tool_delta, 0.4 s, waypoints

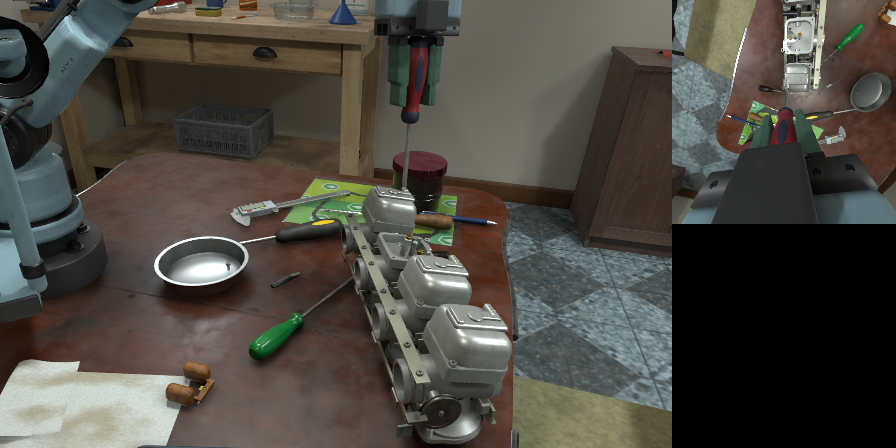R 104 167 661, 2 99 -15, -94 -4 -35, 32. Camera 424, 1 48 88, 100 -3 0

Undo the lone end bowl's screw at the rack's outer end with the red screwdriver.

R502500499500503609490
